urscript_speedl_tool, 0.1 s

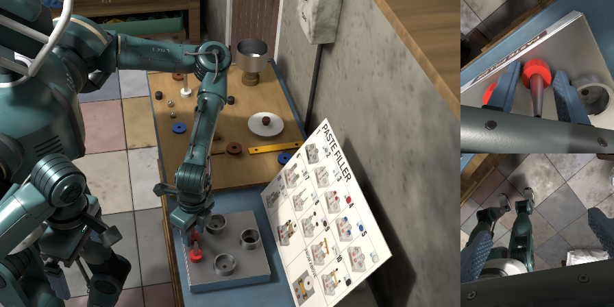R -227 838 567, 0 100 0, -30 0 -95, 110. L -55 1165 877, 0 100 2, 59 -1 81, 39. Base. Camera 1227, 2 71 71, 100 -3 0

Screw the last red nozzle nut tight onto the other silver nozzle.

speedl(in_tool([0.000, 0.000, 0.000, 0.00, 0.00, 0.00]), a=5) # right
rq_move(0) # right
speedl(in_tool([-0.002, 0.005, 0.005, 0.01, 0.04, -2.03]), a=5) # left
rq_move(165) # left
set_base([0.000, 0.000, 0.00])
